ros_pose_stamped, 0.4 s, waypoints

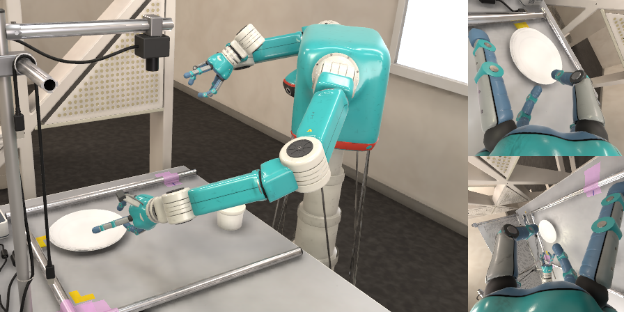R 422 102 342, 67 23 -71, -71 49 -51, 36, tips 0 -25 123, 96 0 109, 0 25 123, -96 0 109. L 501 521 118, 76 -44 -48, 43 -22 88, 26, tips 0 20 124, 93 0 112, 0 -19 123, -93 0 112. Camera 97 1638 792, 12 -91 -39, -99 -16 7
right_pose: {position: {x: 0.4216, y: 0.1021, z: 0.3416}, orientation: {x: -0.497, y: 0.779, z: -0.088, w: 0.373}}
right_gripper: {position: 0.0359}
right_thumb: {thumb_x: 0.0000, thumb_y: -0.0245, thumb_z: 0.1229}
right_index: {index_x: 0.0959, index_y: 0.0000, index_z: 0.1089}
right_middle: {middle_x: 0.0000, middle_y: 0.0247, middle_z: 0.1231}
right_ring: {ring_x: -0.0959, ring_y: 0.0000, ring_z: 0.1089}
left_pose: {position: {x: 0.5009, y: 0.5207, z: 0.1177}, orientation: {x: 0.741, y: 0.437, z: 0.247, w: 0.446}}
left_gripper: {position: 0.0260}
left_thumb: {thumb_x: 0.0000, thumb_y: 0.0205, thumb_z: 0.1236}
left_index: {index_x: 0.0928, index_y: 0.0000, index_z: 0.1116}
left_middle: {middle_x: 0.0000, middle_y: -0.0189, middle_z: 0.1232}
left_ring: {ring_x: -0.0925, ring_y: 0.0000, ring_z: 0.1118}

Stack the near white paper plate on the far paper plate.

right_pose: {position: {x: 0.4212, y: 0.1018, z: 0.3409}, orientation: {x: -0.497, y: 0.777, z: -0.090, w: 0.376}}
right_gripper: {position: 0.0360}
right_thumb: {thumb_x: 0.0000, thumb_y: -0.0241, thumb_z: 0.1229}
right_index: {index_x: 0.0961, index_y: 0.0000, index_z: 0.1086}
right_middle: {middle_x: 0.0000, middle_y: 0.0248, middle_z: 0.1231}
right_ring: {ring_x: -0.0954, ring_y: 0.0000, ring_z: 0.1091}
left_pose: {position: {x: 0.4939, y: 0.5258, z: 0.1477}, orientation: {x: 0.742, y: 0.436, z: 0.247, w: 0.446}}
left_gripper: {position: 0.1065}
left_thumb: {thumb_x: 0.0000, thumb_y: 0.0637, thumb_z: 0.1231}
left_index: {index_x: 0.0951, index_y: 0.0000, index_z: 0.1092}
left_middle: {middle_x: 0.0000, middle_y: -0.0632, middle_z: 0.1231}
left_ring: {ring_x: -0.0967, ring_y: 0.0000, ring_z: 0.1085}
